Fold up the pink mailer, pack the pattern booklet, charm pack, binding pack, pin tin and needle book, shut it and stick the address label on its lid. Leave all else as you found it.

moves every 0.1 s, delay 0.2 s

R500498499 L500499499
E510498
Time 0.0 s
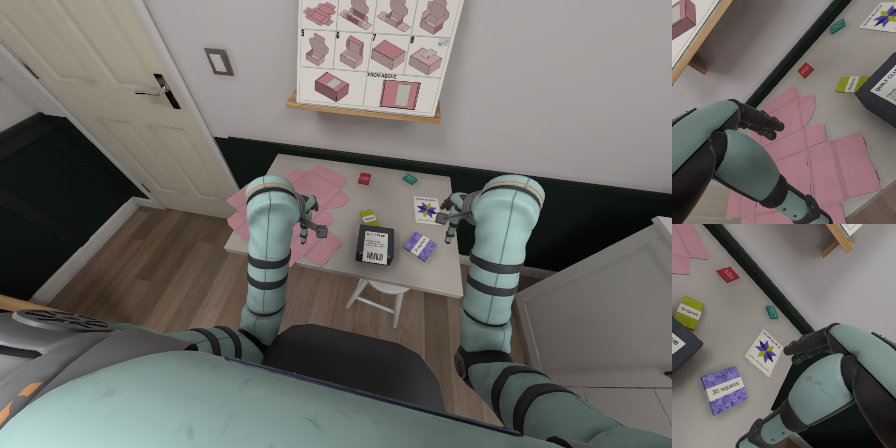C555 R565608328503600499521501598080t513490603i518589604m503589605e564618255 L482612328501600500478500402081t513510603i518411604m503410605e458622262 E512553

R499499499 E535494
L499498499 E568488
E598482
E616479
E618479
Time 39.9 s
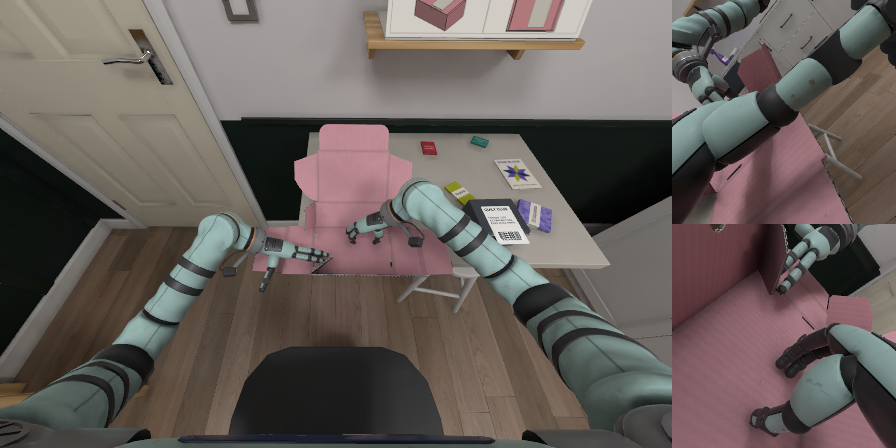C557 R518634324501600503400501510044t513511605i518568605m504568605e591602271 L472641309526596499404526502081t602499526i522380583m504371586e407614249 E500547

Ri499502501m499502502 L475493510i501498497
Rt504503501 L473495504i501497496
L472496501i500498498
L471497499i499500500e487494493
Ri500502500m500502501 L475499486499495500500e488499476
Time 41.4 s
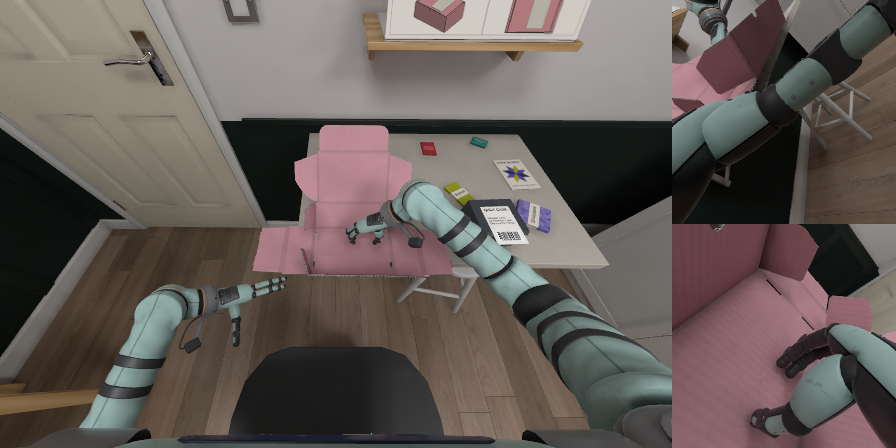C557 R518634324500600504400500510045t512511604i518569605m503568605e591602272 L450653288524596511415527456081t602499526i522380581m504371586e407614204 E500547

L502476512m499500499e493501514
Rt505504501i500498501 L502474507500503500500m499499498e487497515
L502482512500508500500m499498497e484496524
L502487520500512499500i500499499m499498497e483496537
L502487527500515499500i500498498m500498498e484495547
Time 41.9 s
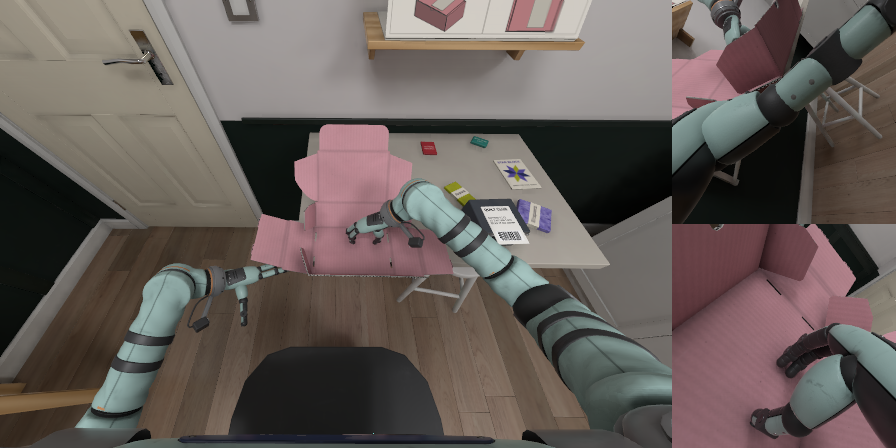C557 R518634324500600503400500510045t513511604i518569605m503568605e591602271 L452645297523597511413526457081t602499526i523380582m503372586e407617213 E500547

Ri500498500 L504486532500516500500e488492554
Ri500497500 L506486536500517500500m501499500e493489558
Rt504505501 L508486534500518500500e498487557
L511488530500518500500i500500501m500498497
L514490522500513500500m498495494
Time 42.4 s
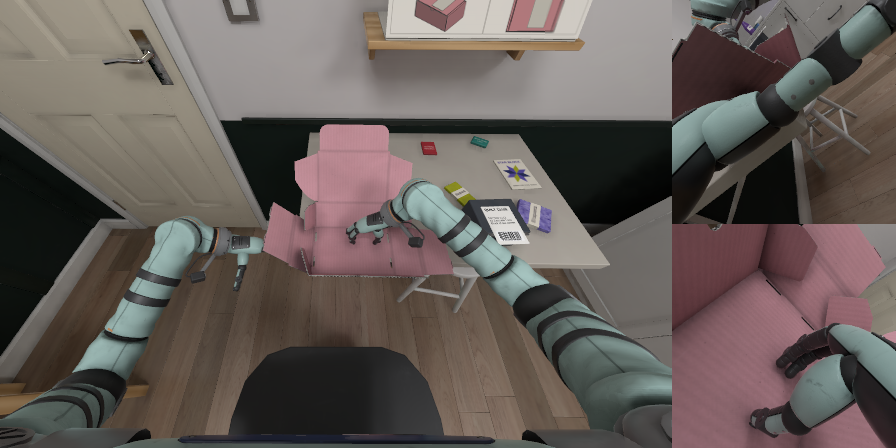C557 R518634324500600503400500510045t513510604i518569605m504567605e591602271 L454638313526597503405526485081t602499526i523379580m505373588e400613240 E500547

L517493511500507500500i500501501m497494492
Rt504506500 L514496504500503500500m495494492
Ri499497500m500503502 Li500499498m495495492
L489504500m496495492
Ri499496500 L468511501i500497496m498495492
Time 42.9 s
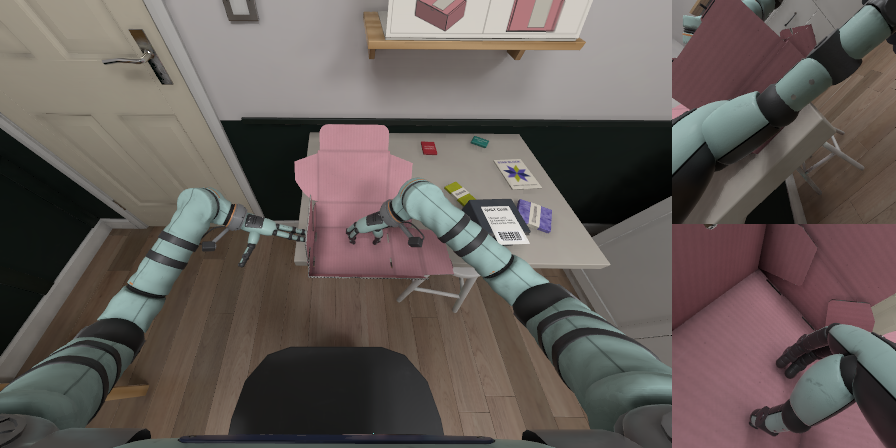C557 R518634324501600503400501510045t513511605i518569605m504567605e591602271 L461635321526597498403526503081t602499526i522381584m503371585e403608258 E500547

Rt504505499m500503501 L455509498500498500500m502495492
L452500493500497500500m506495491e479493482
Ri500498500 L455491492500497500500m504498498e479490484
Ri501498500 L459485495m501502503e479486490
L473488497m499504505
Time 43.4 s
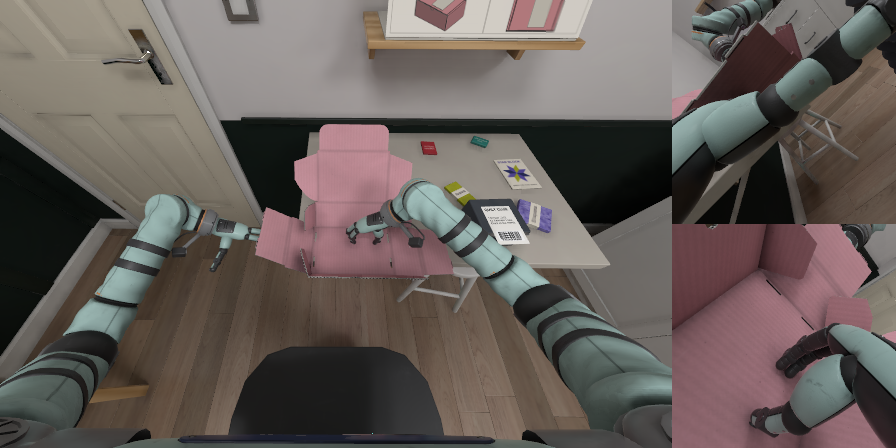C557 R518634324500600503400500510044t513510604i517567605m504567605e591602271 L441637319527596499404527500081t602499526i522380583m504366579e395606252 E500547

Ri501499500 L490495499m499505506
Rt503506500
hold
R502511498 Lt499502506i500501501m500507507
R501496499m499503501 L503485501500499501500t489510533i496529521m500546520
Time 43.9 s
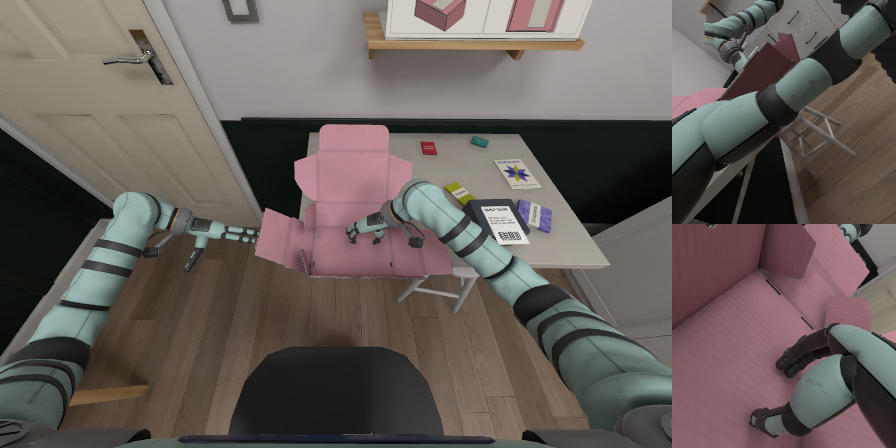C557 R518634324500600503400500510044t513511604i517567605m504568605e591602271 L431633318527596499404527499081t602499526i522380583m504371585e389601249 E500547

R501475500 L505465502500498502500t470512555i496542522m500550518
R500455501t499500500i500501500m499500500 L507453500500498503500t446506562
R500448500t498496500m500498499 L509451498500498503500t426493547i499519504
R505450498t497496500e508476516 L514455497500498503500t437487525i500511500m500509500e492482513
R513456498t498497500 L522461497499498503500i500506500m500505500
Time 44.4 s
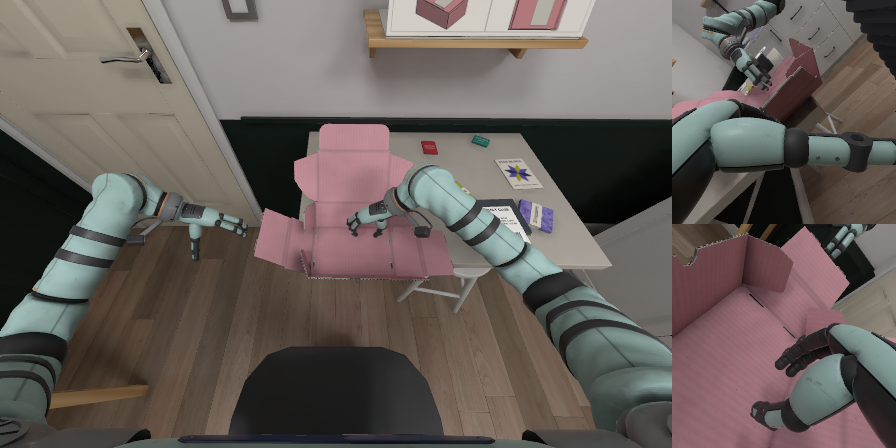C557 R518621323501600503401501510040t515515604i518567605m503570606e594597274 L433618317523597500403523496079t564512589i518420605m504421605e384595250 E500547

R524463500 L532469498499499504500t485488500i500506500m500505500
R536469502m500499500 L540476499500500505500t496490499i500505500m500505500
R544476501500500502500 L544477498500500505500t499500500i500503500m500501500
R548483499500500503500e528490479 L544476497500500505500t500489500i499510500m500507500e515489534
R551488498500499505500e525495475 L545484500500500505500t500496500i500501500m500502500e522494535
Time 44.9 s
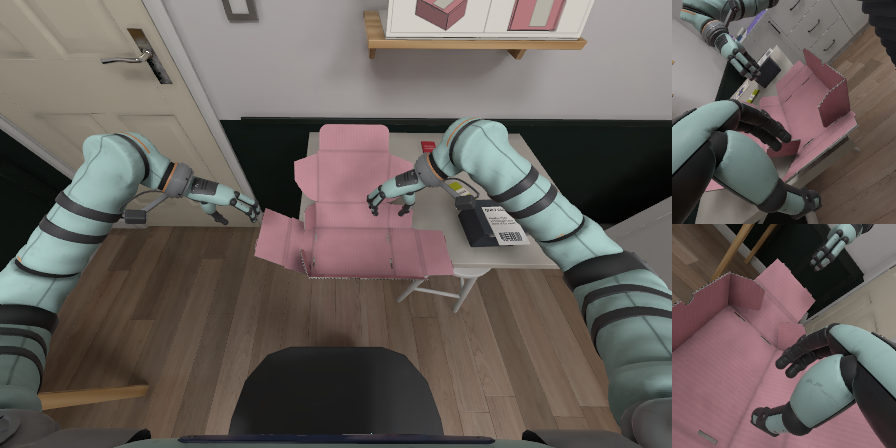C557 R530599324500600503401500510043t513512604i518567605m503568605e603583278 L449600317514599500401514494051t513493604i518430605m504429605e383586260 E500547

R552493499500498506500e523496474 L546497506499500504500t501487499i500507500m500504500e529500534
R552496500500497507500e519496475 L546505509500500503500t500501500i500496500m500499500e534504531
R551497500500497507500e516496478 L547508510500500502500e537506528
R549502502500498506500e511498482 L547509510500500503500e539506526
R547510505500498505500 L547509509501500503500e541505523
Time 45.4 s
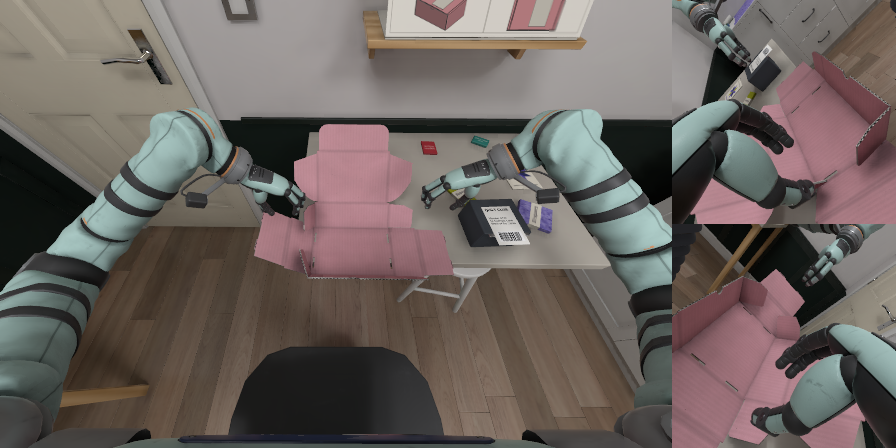C557 R558594324488599504401488507043t513512604i518567605m503568605e617579264 L473597320505600499400504494040t513486604i518435605m504432605e395583278 E500547

R545517509500498505500 L542516506501500502500
R543522513500498504500 L536526502
R540525514500499503500 L529534501
R538526514500499503500 L522540500
R526519509500499502500 L512544499e517527485
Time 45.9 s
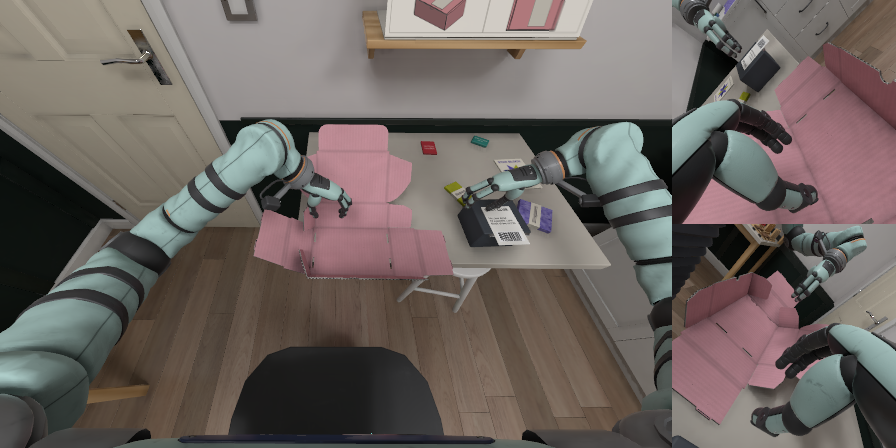C557 R583602329477597504403477503043t513512604i518567605m503568605e620579259 L496607323500600498400500494045t513489605i518432605m504431605e414587288 E500547

R510508502 L503547499e512527481
L499543499e508522482
L499537498e507517485
L499528498e506512489
L499518499e504508493
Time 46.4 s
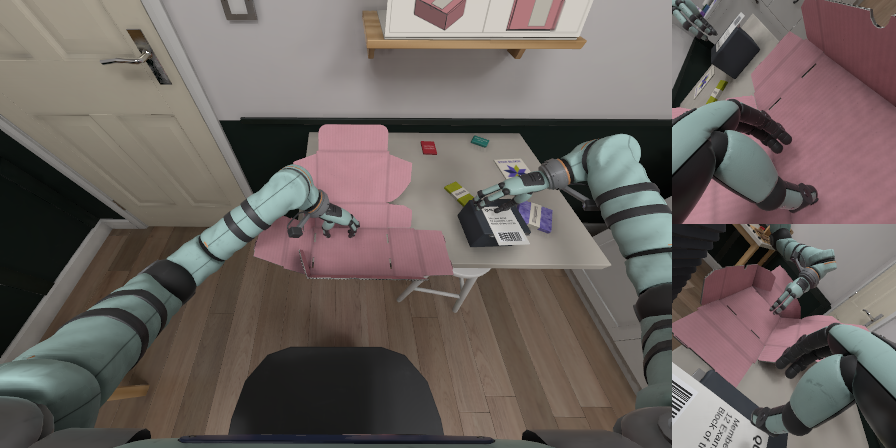C557 R592608332474597503403474502043t513512604i518567605m503568605e618580262 L501631324501600498400500494045t513489605i518432605m504431605e422600281 E500547

L499510499
hold
L497510500
hold
hold
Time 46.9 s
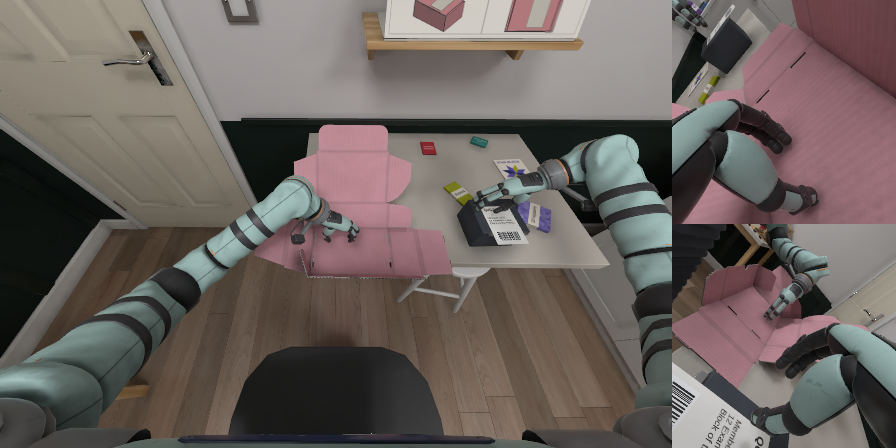C557 R592609333475597503403474502043t513512604i518567605m503568605e618580264 L501636325501600499400501493046t512491604i517432605m504432605e424603279 E500547

Li501499501
Lm499499501
R499498502 Lt501499500
hold
Lt500499500
hold
R500499500
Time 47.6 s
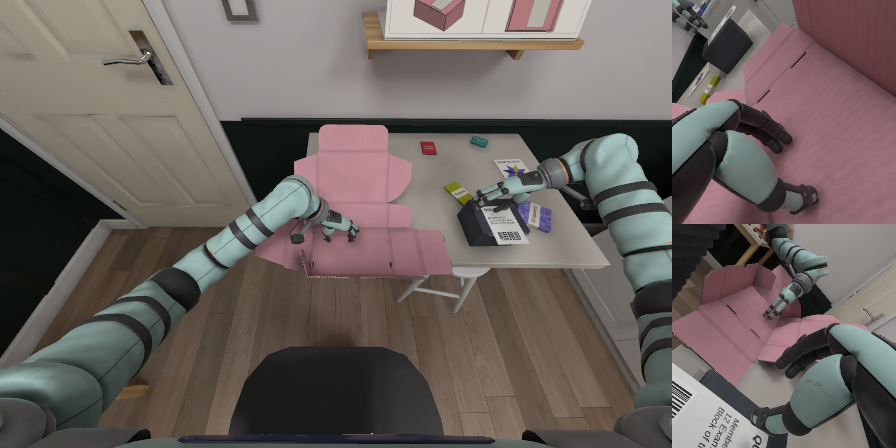C557 R592609333475597503403475502043t513512604i518567605m503568605e617580264 L501636325501600499400501494046t513490604i518432606m503431605e424603279 E500547

Rt510488500i500510500m500510500
Rt514482500i499509501m500520500
Rt514478497i501520497m501520499 Lt500498501i500499500
Rt514478493i502519495m501520497
Rt513480490i503519494m501520495
Rt513484489i502518492m500520493
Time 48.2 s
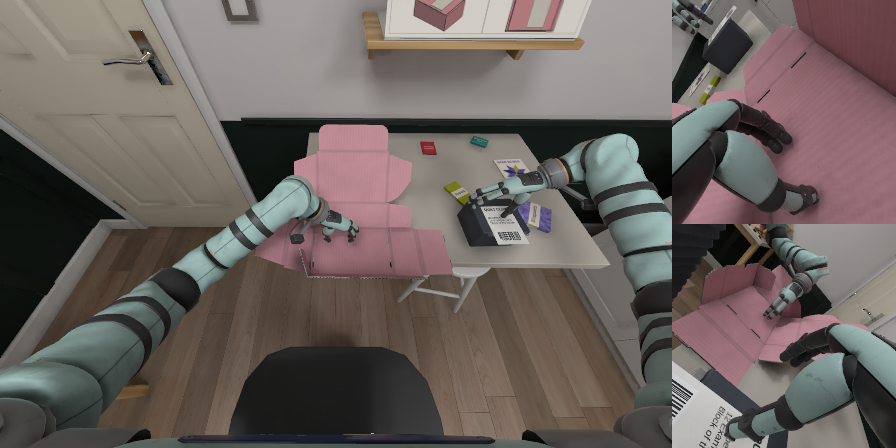C557 R592609333475597503403475502080t527492603i518583605m503587605e617580264 L501636325501600499400501494046t513490604i518432605m503431605e424603279 E500547

Rt515491490i502518490m500519491
Rt515497492i502515490m500515492
Rt514500493i501513489m500510494
Rt514501493i501511489m500507496
Rt512501494i501508492m500506497
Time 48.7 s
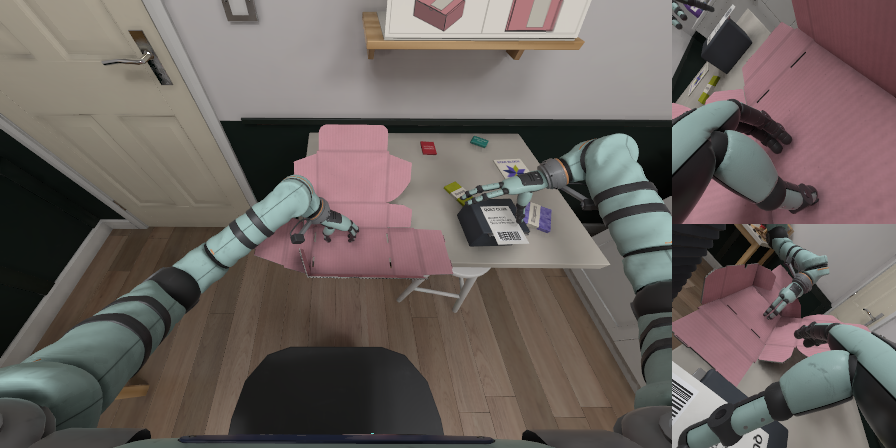C557 R592609333475597503403475502080t549474589i522611591m504616594e617580264 L501636325501600499400501494046t513490605i518432605m503431605e424603279 E500547

Rt511502494
Rt513501490m500505497
R499500501500500498500t513500488m500505496 Lm500500501
R498501504500500493500t513502488m500505496
R497503506500500488500t512502487
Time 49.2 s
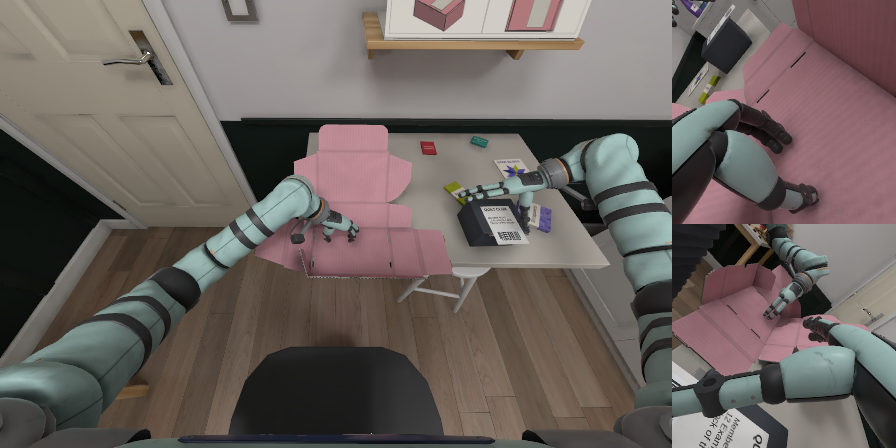C557 R592609333475597503403475502080t570479579i523620582m504625589e617580264 L501636325501600499400501494046t513490605i518432605m503431605e424603279 E500547

R496504507500500487500t511503486 Lt500498500
R496504507500500487500t510503486
R497504507499500486500t508503487
R495507508500500486500t507504489 Lm500499501
R490519512500500485500t506505489
